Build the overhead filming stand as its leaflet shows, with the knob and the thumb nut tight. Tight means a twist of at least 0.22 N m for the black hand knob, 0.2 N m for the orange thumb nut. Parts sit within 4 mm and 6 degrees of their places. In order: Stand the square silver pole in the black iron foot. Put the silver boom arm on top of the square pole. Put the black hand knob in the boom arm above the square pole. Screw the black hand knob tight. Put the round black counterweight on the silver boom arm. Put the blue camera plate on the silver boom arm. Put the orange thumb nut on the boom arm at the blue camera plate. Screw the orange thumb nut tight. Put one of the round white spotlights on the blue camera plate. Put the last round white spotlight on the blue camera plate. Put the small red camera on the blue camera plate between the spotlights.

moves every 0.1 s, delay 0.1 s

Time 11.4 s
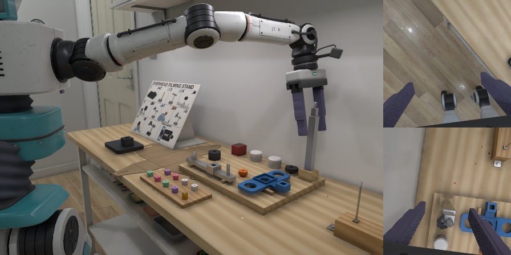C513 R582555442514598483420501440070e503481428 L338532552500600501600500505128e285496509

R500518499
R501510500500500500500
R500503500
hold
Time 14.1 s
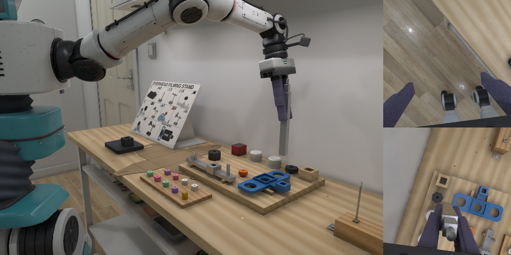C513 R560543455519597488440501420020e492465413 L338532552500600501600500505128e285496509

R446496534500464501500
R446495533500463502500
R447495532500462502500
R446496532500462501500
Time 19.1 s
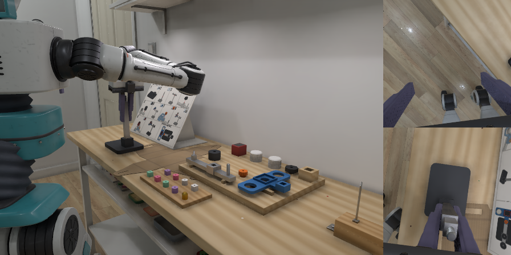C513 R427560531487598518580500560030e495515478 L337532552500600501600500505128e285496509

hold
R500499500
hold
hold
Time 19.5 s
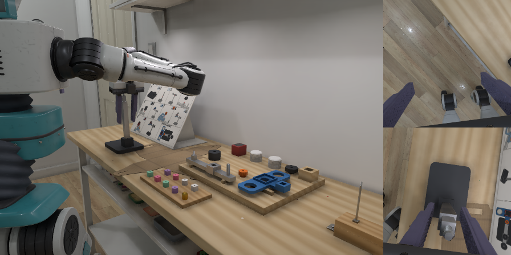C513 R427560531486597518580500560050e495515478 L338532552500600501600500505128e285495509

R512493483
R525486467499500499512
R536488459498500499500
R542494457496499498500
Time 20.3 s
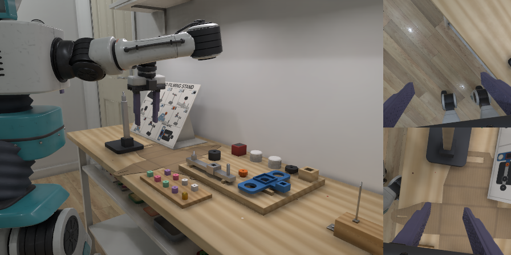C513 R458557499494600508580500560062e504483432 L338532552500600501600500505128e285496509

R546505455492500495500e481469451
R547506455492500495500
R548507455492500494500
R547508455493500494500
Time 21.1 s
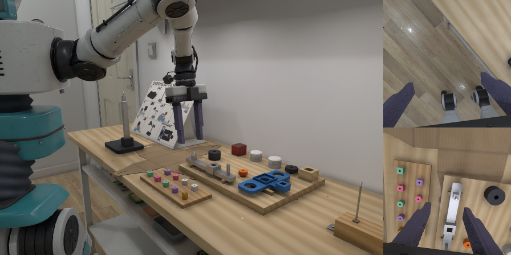C513 R502565458509599486580501560062e486465402 L338532552500600501600500505128e285496509

R535512470496500497500e494499493
R524509480
R513505491499500498500
hold
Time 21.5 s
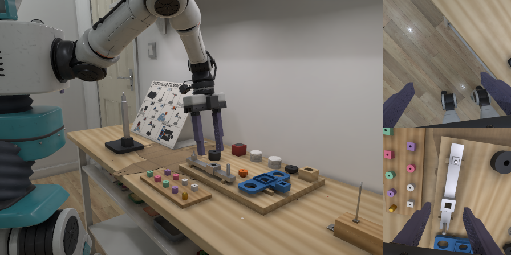C513 R511568450511598484580501560062e484465399 L338532552500600501600500505128e285496509

hold
hold
R500511499500500500488
R501521497
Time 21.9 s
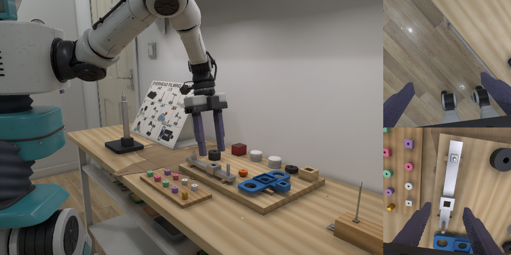C513 R511570450512598483580500560062e485466400 L337532552500600501600500505128e285496509

R502523497
R502520497
R501518498500499500500
R501516499
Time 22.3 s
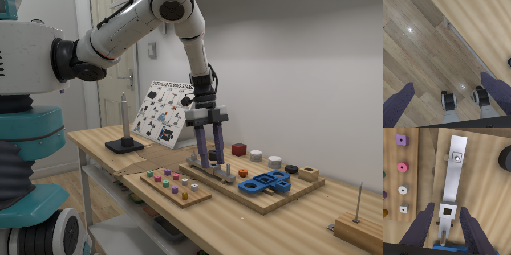C513 R512580449512598483580501560050e488468403 L338532552500600501600500505128e285496509

R500510500
hold
hold
hold
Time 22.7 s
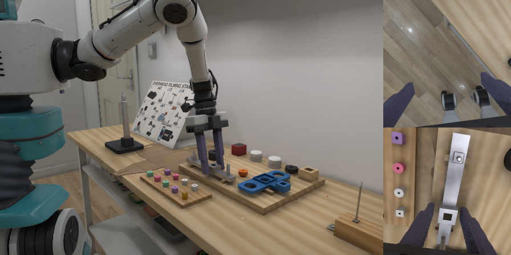C513 R512582449512598483580501560050e489469404 L338532552500600501600500505128e285496509

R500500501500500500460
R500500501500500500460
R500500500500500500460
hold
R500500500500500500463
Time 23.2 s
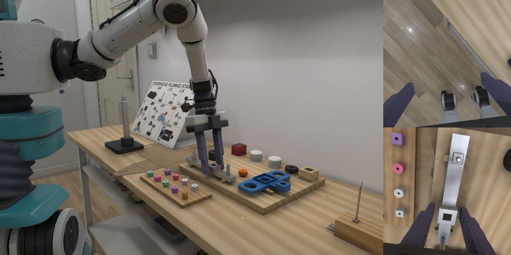C513 R512582449512598484580501560032e489469404 L338532552500600501600500505128e285496509

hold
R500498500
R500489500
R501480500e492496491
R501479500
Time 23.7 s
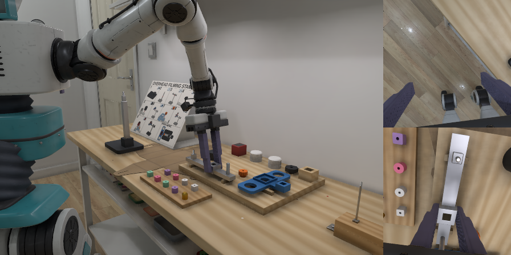C513 R512579449512598483580501560032e487468402 L338532552500600501600500505128e285496509

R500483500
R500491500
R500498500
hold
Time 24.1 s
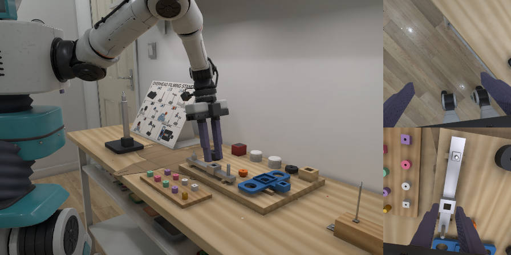C513 R512573449512598484580501560016e485466400 L338532552500600501600500505128e285496509

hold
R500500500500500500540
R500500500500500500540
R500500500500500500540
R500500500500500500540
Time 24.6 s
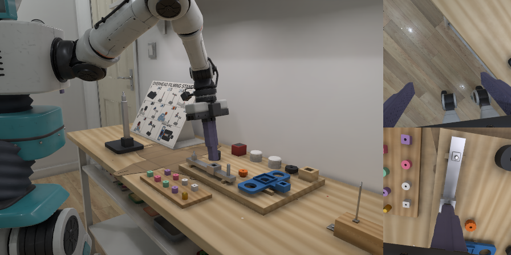C513 R512573449512598483580501560000e485466400 L338532552500600501600500505128e285496509

R500500500500500500540
R500500500500500500524
hold
hold
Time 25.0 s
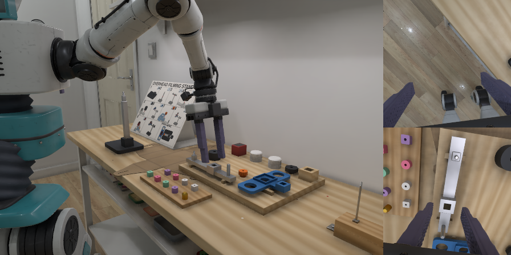C513 R512573449512598483580501560054e485466400 L338532552500600501600500505128e285496509

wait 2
R500509499
R500518498
R501520498
R500517499500501500500
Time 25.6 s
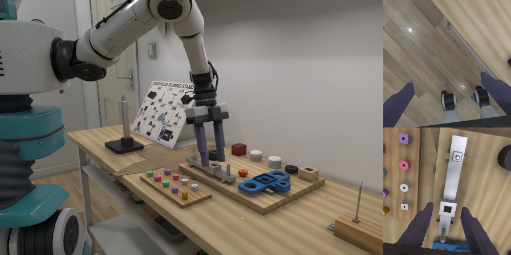C513 R512578448511598483580501560054e488468402 L338532552500600501600500505128e285496509

R500510500
R500503500
hold
hold
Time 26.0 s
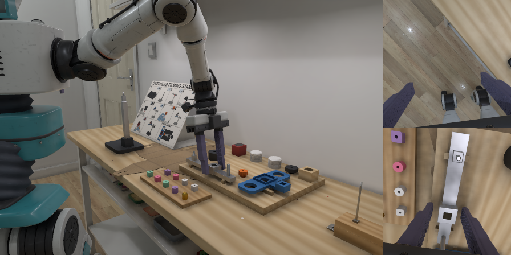C513 R512582448511598483580501559054e489469403 L338532552500600501600500505128e285496509

R500500500500500500460
R500500500500500500460
R500500500500500500460
hold
R500500500500500500460
R500500500500500500468
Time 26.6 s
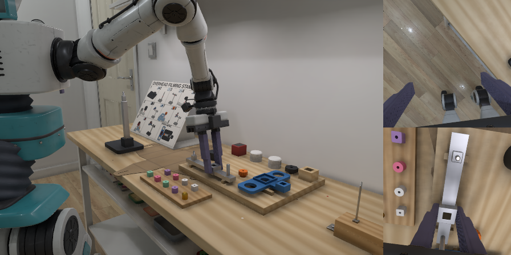C513 R512582448511598483580501559032e489469403 L338532552500600501600500505128e285496509

R500498500
R500489500
R501480499
R500479499e491495491
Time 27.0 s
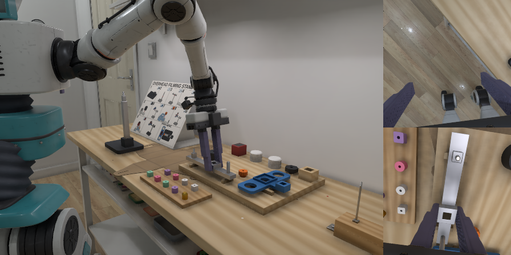C513 R513578448512598483580501559032e487467402 L338532552500600501600500505128e285496509

R500483500
R500490501
hold
hold
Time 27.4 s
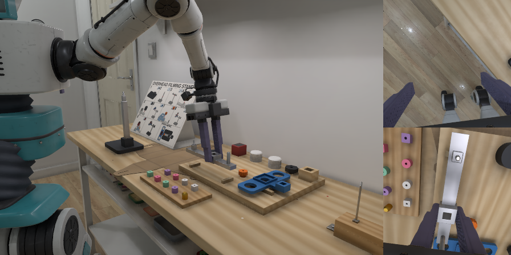C513 R512573448511598483580501560032e485466400 L338532552500600501600500505128e285496509

hold
R493484508
R485468518
R476463528
R470466535
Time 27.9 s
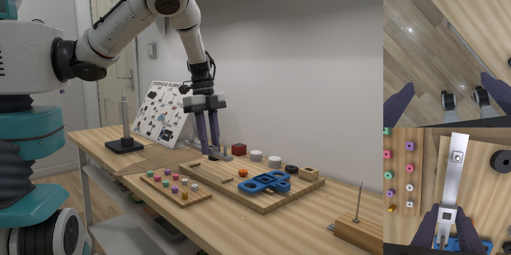C513 R508564454512598483580500559032e484463401 L338532552500600501600500505128e285496509

R466470539e514502519
R463472540e519505525
R463473540
R464475540
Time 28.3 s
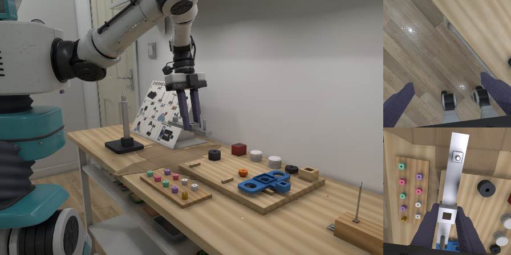C513 R492550471512598483580500560032e492464413 L338532552500600501600500505128e285496509

R465476540
R467477540
R472481533
R478486525501500500500
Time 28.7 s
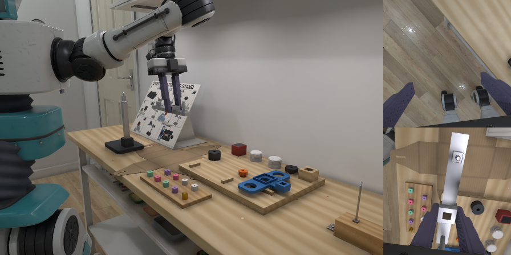C513 R476539489512598483580501560032e501471434 L338532552500600501600500505128e285496509

R482487522e504504531
R481487522e492479526
R477487525e480457524
R475486528e475453525
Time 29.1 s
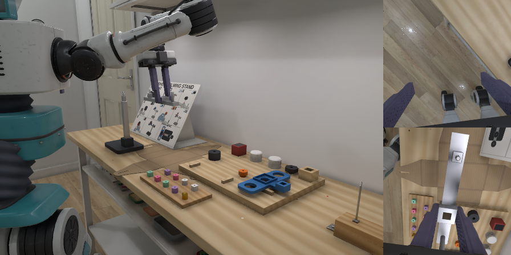C513 R468534497513598483581500559032e497463447 L338532552500600501600500505128e285496509

R472485531e474461529
R468483536e470466534
R463482540e466471539
R461483543e472487543
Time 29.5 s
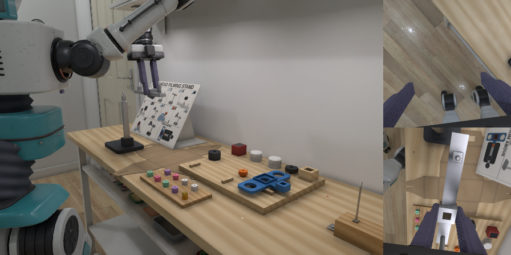C513 R455527512513598483580500559032e483447463 L338532552500600501600500505128e285496509

R463486544e479502546
R466489544e480509545
R470495538e482512539
R479506525e489512527
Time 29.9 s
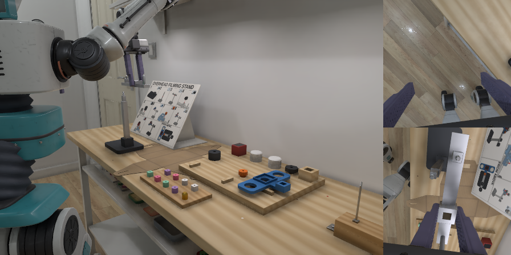C513 R439522530512598482580501559032e473450484 L338532552500600501600500505128e285496509

R489512514
R496507506
hold
hold
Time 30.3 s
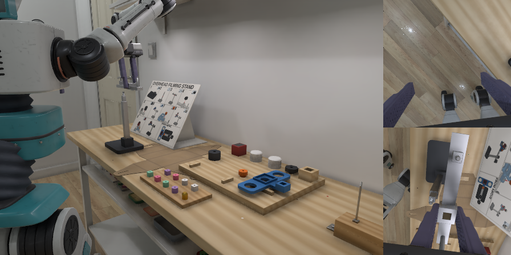C513 R434526535512598483580500559032e471452488 L338532552500600501600500505128e285496509

hold
hold
R492500495501499500500
R484502490e500502502
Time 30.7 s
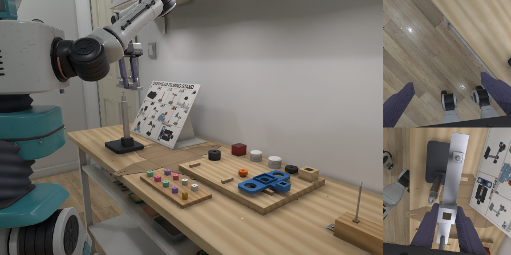C513 R433526534512598484580500560032e471452487 L338532552500600501600500505128e285496509

R482502489500499500500e501506505
R486503491e500504504
R492506495
R497508498
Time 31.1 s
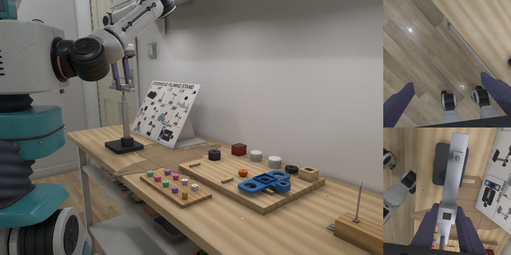C513 R427528531513598484579500561032e471454489 L338532552500600501600500505128e285496509

R500510500
R500510500
R500509500
R499508500
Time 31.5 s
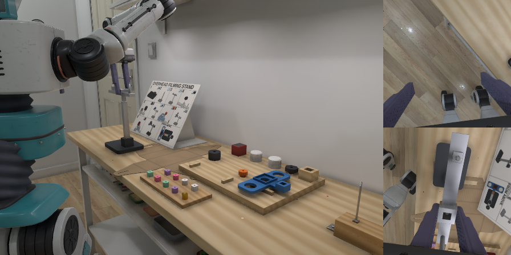C513 R427533531512598484579500561032e471455490 L338532552500600501600500505128e285496509

hold
R500501500
hold
hold
R500505501
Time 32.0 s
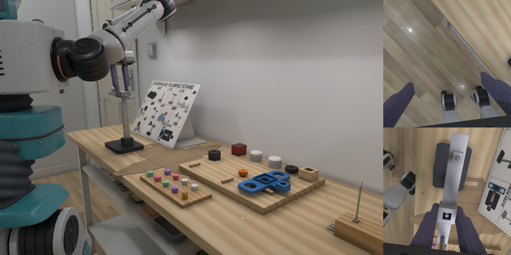C513 R427534531512598484579500561032e472455490 L338532552500600501600500505128e285496509

R500510501
R499510500
R499507499
hold
